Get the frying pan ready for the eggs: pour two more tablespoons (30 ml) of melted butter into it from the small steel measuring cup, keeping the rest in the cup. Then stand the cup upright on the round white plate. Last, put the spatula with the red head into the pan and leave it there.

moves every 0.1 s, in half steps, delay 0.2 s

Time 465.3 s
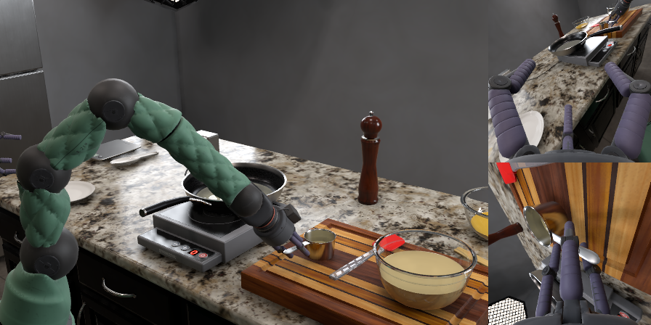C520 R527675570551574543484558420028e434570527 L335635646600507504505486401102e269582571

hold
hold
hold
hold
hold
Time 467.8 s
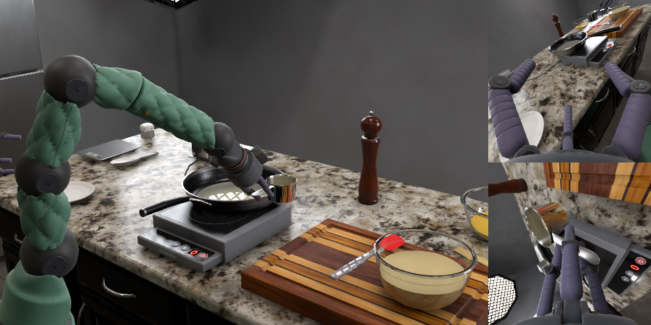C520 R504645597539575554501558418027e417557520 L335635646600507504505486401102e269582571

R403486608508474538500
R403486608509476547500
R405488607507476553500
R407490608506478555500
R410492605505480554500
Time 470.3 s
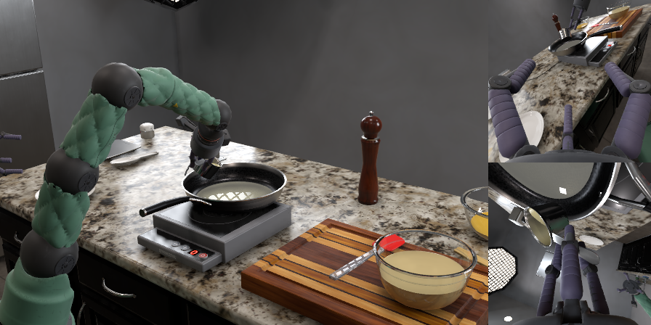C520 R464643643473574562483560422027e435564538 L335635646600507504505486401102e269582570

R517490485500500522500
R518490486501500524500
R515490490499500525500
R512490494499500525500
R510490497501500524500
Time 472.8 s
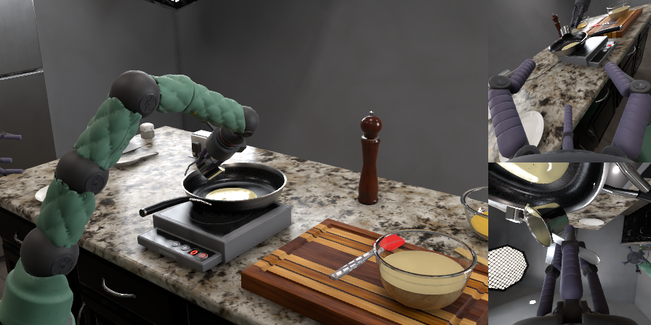C520 R468642641458567561470554421027e441568542 L335635646600507504505486401102e269582570

R486502498501500468500
R489500497501500475500
R492498497501500484500
hold
R496498497500500496500
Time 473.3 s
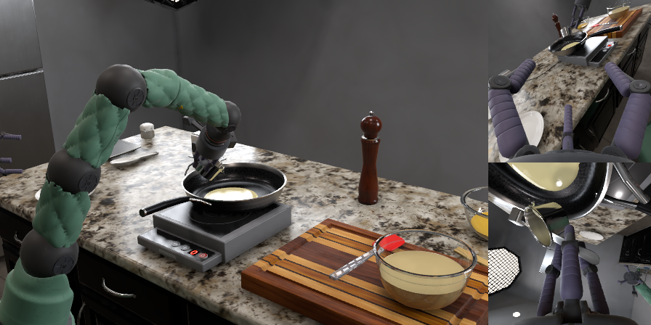C520 R466643641470573561480558421027e436565538 L335635646600507504505486401102e269582570

hold
hold
hold
hold
hold
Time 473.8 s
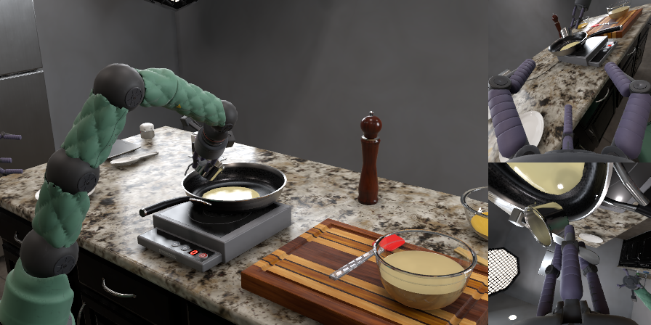C520 R466643641471574561481558421027e435564538 L335635646600507504505486401102e269582570

hold
hold
hold
R487494502501500497500
R473492509501500493500
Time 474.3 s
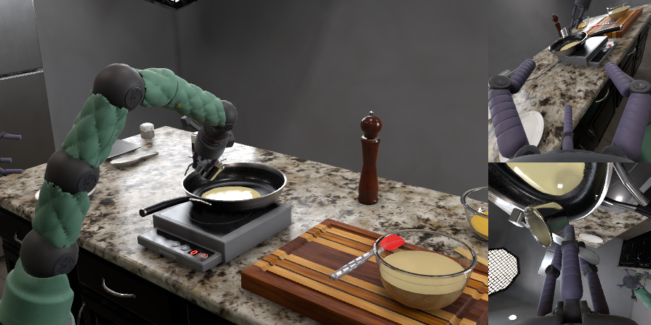C520 R466643641471574561481558421027e435564538 L335635646600507504505486401102e269582570

R447492520501500484500
R423492530501500475500
R400494538501500466500
R388496544501500459500
R388496544505494457500
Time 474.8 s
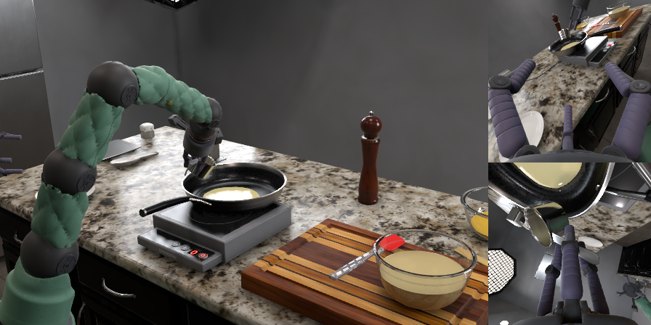C520 R455643645480577561488559421027e431562536 L335635646600507504505486401102e269582570

R396496542506490459500
R404498540506484459500
R403500543507478456500
R398504546508472453500
R395502549510466454500
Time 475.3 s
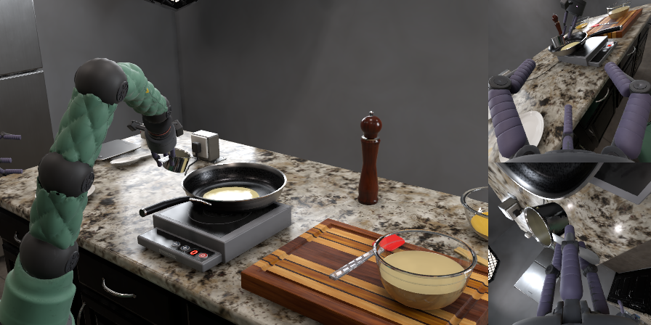C520 R435644654500579561512561422027e427561536 L335635646600507504505486401102e269582570

R392502553512460458500
R386502558511450469500
R381500566507444483500
R380500568504440494500
R384500571504440498500
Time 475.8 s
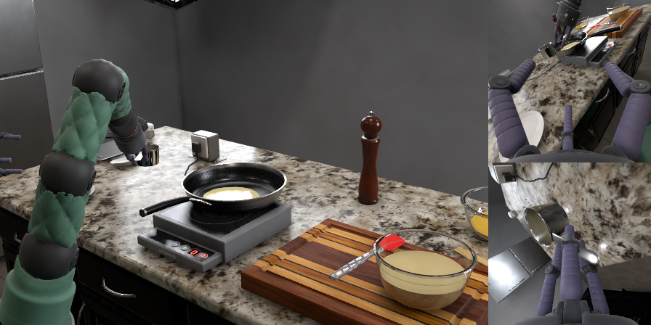C520 R412645666501575567549558435027e424563546 L335635646600507504505486401102e269582570

R385502575503440501500
R385504577503440501500
R380506582503440501500
R378510583503442501500
R378514583504448503500
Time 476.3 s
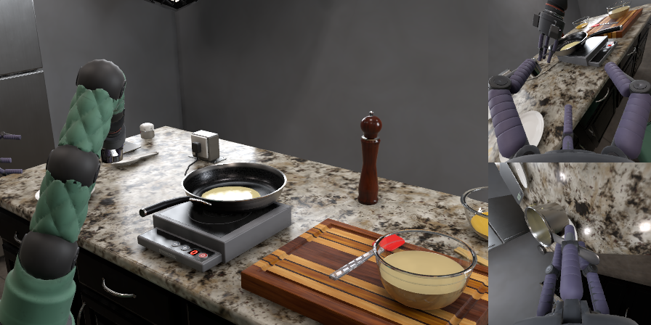C520 R389647681475575561572557460027e420567564 L335635646600507504505486401102e269582570

R379520580504452503500
R382530576504458503500
R384540573503464501500
R392558562503474501500
R403578552
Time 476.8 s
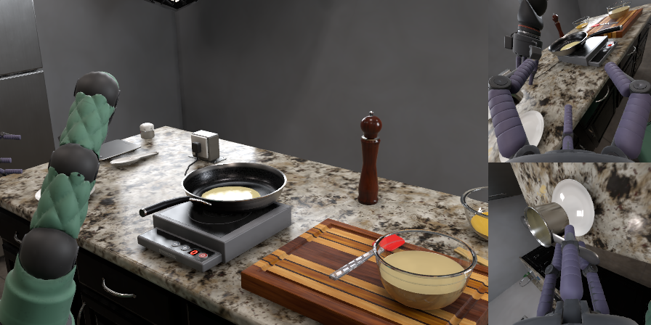C520 R365652698456575550581557485027e411579586 L335635646600507504505486401102e269582570

R428590535
R453596522502498504500
R476586510
R493574504501500502500
R500556500
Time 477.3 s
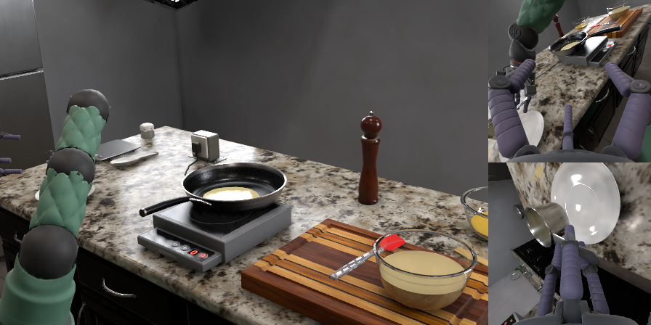C520 R350670705453574547581558491027e402591598 L335635646600507504505486401102e269582570

R502536499
R501520497
hold
hold
hold
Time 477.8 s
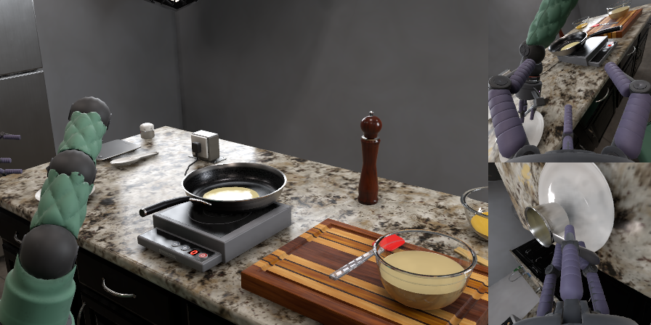C520 R350678706453574547581558491027e402595600 L335635646600507504505486401102e269582570

hold
hold
hold
R504494498
hold
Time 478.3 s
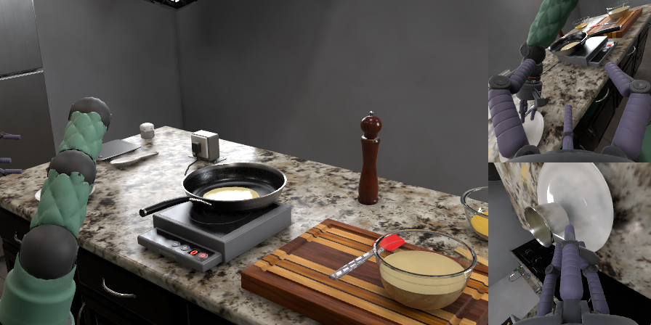C520 R350679705453574547581558491027e402595600 L335635646600507504505486401102e269582570

hold
hold
R503502496
R503510496
R503520496
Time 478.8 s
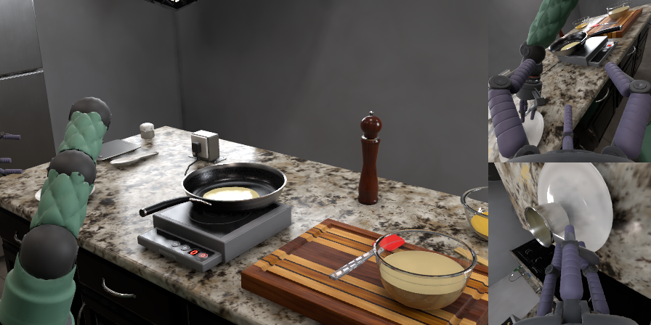C520 R350679706453574547581558491027e402595600 L335635646600507504505486401102e269582570

R501526497
R501526497501500502500
R502522499
R502514499
R502508499
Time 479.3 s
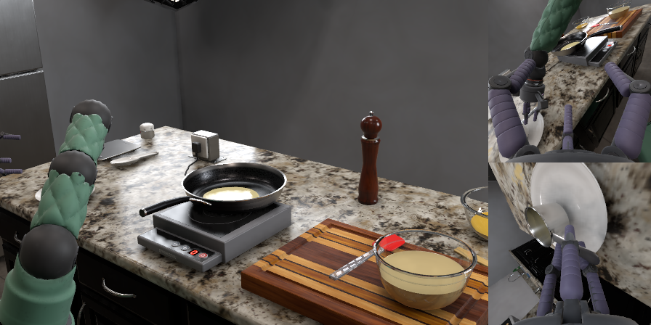C520 R350684705452574547581558491027e402598602 L335635646600507504505486401102e269582570

R501504497
hold
hold
hold
hold
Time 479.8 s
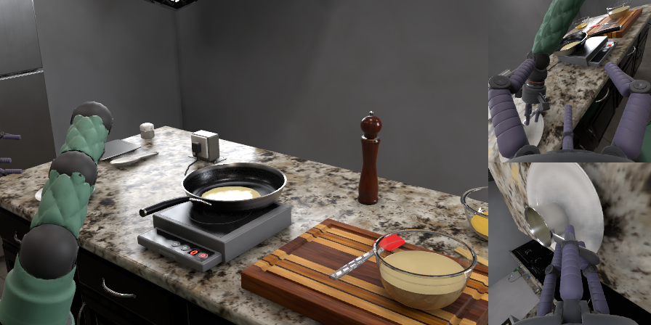C520 R350685706452574548581558491027e402599602 L335635646600507504505486401102e269582570

R501496497500500500519
hold
hold
hold
hold
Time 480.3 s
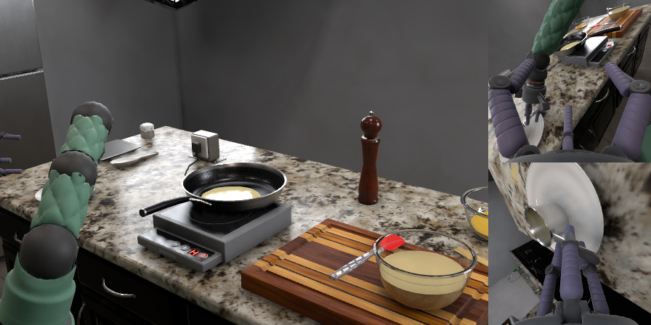C520 R350685705452574547581558491028e402599602 L335635646600507504505486401102e269582570

hold
hold
hold
hold
hold
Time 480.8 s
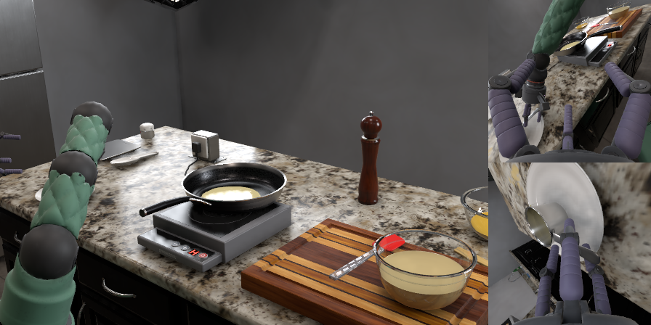C520 R350685705452574547581558491046e402599602 L335635646600507504505486401102e269582570

R501482497
R501464497
R501430497
R504400495
R522374486500506500500
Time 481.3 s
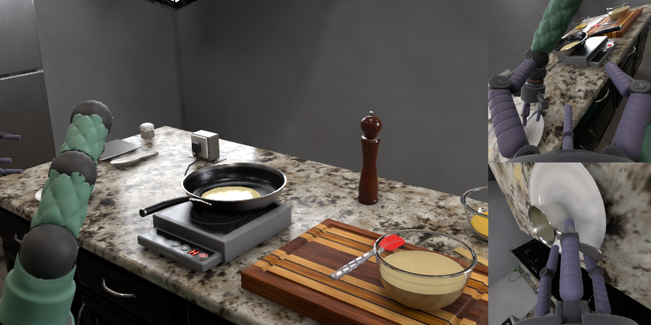C520 R350681705452574547581558491046e403596601 L335635646600507504505486401102e269582570

R546366472498512501500
R579380453497520504500
R608400438498524505500
R626426426498528505500
R636442419498530505500
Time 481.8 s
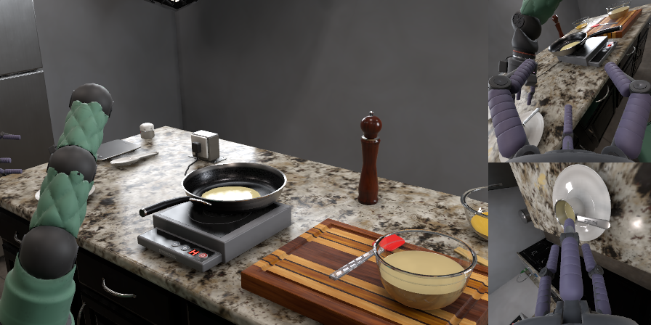C520 R361658700455573551579559483046e409582588 L335635646600507503504486401102e269582570

R641456416496532506500
R645464414496534506500
R647470413496536506500
R647474413498536505497
R646480412496536506500
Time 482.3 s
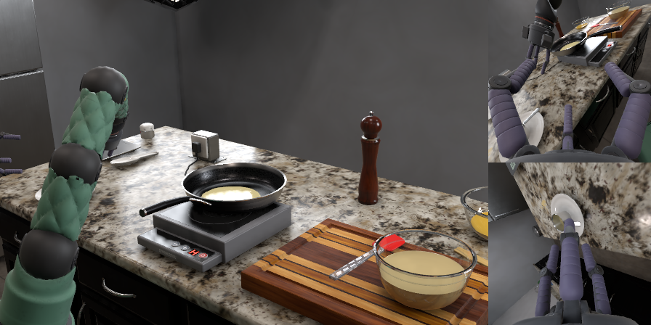C520 R389648684465572560570563466046e422570567 L335635646600507503504486401102e269582570

R648484413496538506496
R648486413496538506500
R648488413499540507500
R648490413499540507500
R650492412499542507497
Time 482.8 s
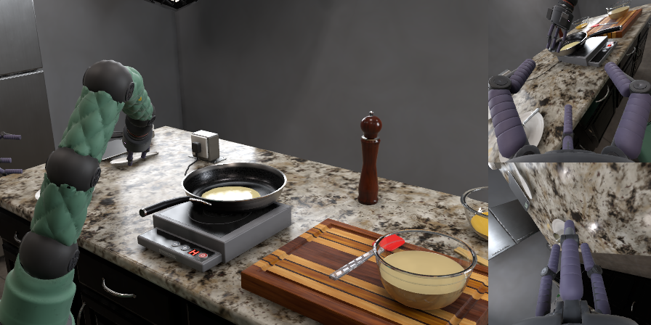C520 R418645667477571566556566449042e428564547 L335635646600507503504486401102e269582570

R650494412499542507500
R650494412499542507500
R650496412499542507500
R649496410501542506497
R649498410501542506500
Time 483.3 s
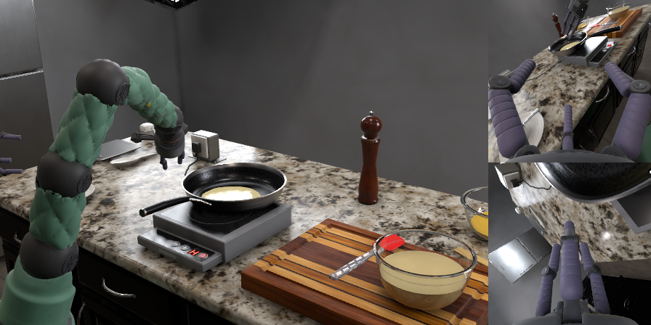C520 R451643648494570571533569435037e428561532 L335635646600507504504486401102e269582570

R651500409501542506500
R651502409501542506500
R652502411501544506497
R651502409501544506500
R649502410501542506500e515498508
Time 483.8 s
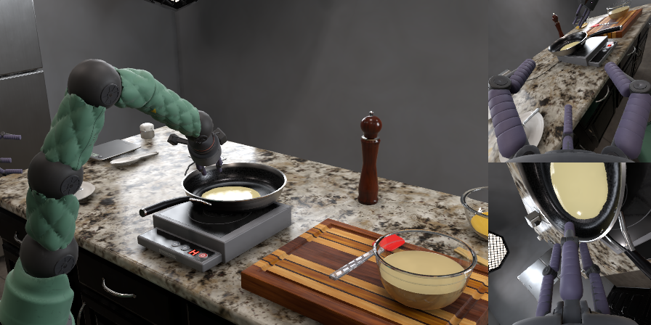C520 R478643632509569572512571430033e426560527 L335635646600507504505486401102e269582570

R651504409503542505500
R651506409503540505500
R651508409503540505500
R651508409503540505500
R648508408503540505500
